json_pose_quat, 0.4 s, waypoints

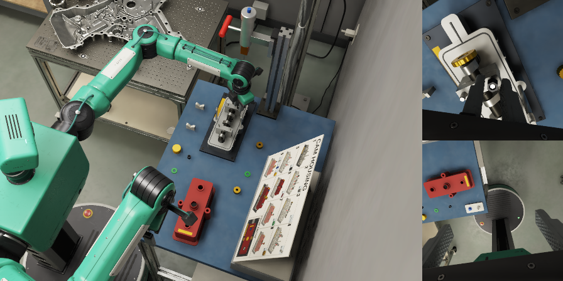R 501 -18 524, 0 0 -100, 0 -100 0, 110. L 513 635 105, -1 0 -100, 80 -60 -1, 21. Base. Camera 747 -351 1672, -16 45 -88, 94 34 1
{"right": {"position": [0.501, -0.018, 0.524], "rotation": [0.001, 1.000, 0.000, -0.001], "gripper": 0.110}, "left": {"position": [0.513, 0.635, 0.105], "rotation": [0.003, -0.894, -0.447, 0.002], "gripper": 0.021}, "base": [0.000, 0.000, 0.000]}

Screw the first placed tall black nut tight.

{"right": {"rotation": [0.001, 1.000, 0.000, 0.000]}, "left": {"rotation": [0.003, -0.627, -0.779, 0.001]}}
